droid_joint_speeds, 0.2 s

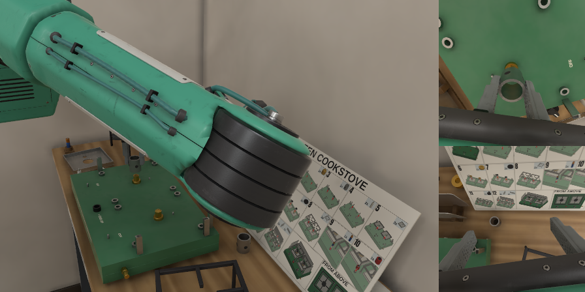R joints 58 65 -89 133 -152 67 -107, 480 -253 276, 54 7 -84, 13 -99 0, 110. L joints 33 49 -75 122 44 -84 -53, 363 198 138, 0 -1 -100, -83 56 0, 35. Torso joints 888. Base. Camera 32 -901 717, 45 79 -42, 87 -48 3

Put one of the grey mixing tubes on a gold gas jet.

[0.00, 0.00, 0.00, 0.00, 0.00, 0.00, 0.00, 0.00, -0.01, -0.01, -0.01, -0.02, -0.02, 0.02, 0.00, 0.77, 0.000, 0.000, 0.000, 0.00]
